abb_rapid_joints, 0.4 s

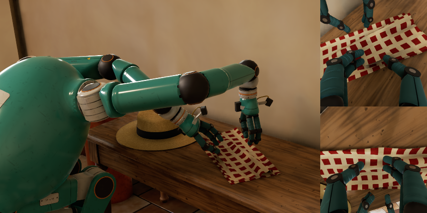R joints -33 113 75 87 -78 83 -48, 561 -492 514, 0 -1 -100, -47 -88 0, 42, tips 0 -30 145, 12 29 147, -12 29 147. L joints 155 -20 -95 53 -118 57 -24, 449 -443 512, 54 -49 -69, -77 -61 -17, 42, tips 0 30 146, 12 -29 146, -12 -29 147. Torso joints 20. Camera -741 -1545 1243, 62 71 -34, 73 -68 -8
T_ROB_R: MoveAbsJ [-32.9,112.7,75.0,86.8,-77.6,82.7,-48.0], vmax, fine, tool0;
T_ROB_R: g_MoveTo 41.7;
T_ROB_R: Set_thumb [0.0,-30.1,145.2];
T_ROB_R: Set_index [11.5,28.8,146.8];
T_ROB_R: Set_middle [-11.5,28.6,146.5];
T_ROB_L: MoveAbsJ [155.2,-19.6,-95.2,52.6,-117.6,57.1,-24.5], vmax, fine, tool0;
T_ROB_L: g_MoveTo 41.6;
T_ROB_L: Set_thumb [0.0,29.9,145.6];
T_ROB_L: Set_index [11.5,-28.9,146.5];
T_ROB_L: Set_middle [-11.5,-28.6,146.8];
Set_torso [20.3];

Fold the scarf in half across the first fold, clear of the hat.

T_ROB_R: MoveAbsJ [-34.1,113.5,73.3,86.2,-77.3,79.8,-47.7], vmax, fine, tool0;
T_ROB_R: g_MoveTo 41.8;
T_ROB_R: Set_thumb [0.0,-29.7,146.0];
T_ROB_R: Set_index [11.5,28.9,146.8];
T_ROB_R: Set_middle [-11.5,28.3,147.3];
T_ROB_L: MoveAbsJ [153.1,-19.7,-96.9,52.2,-119.1,55.6,-22.8], vmax, fine, tool0;
T_ROB_L: g_MoveTo 41.8;
T_ROB_L: Set_thumb [0.0,30.4,145.5];
T_ROB_L: Set_index [11.5,-29.0,146.4];
T_ROB_L: Set_middle [-11.5,-28.2,146.8];
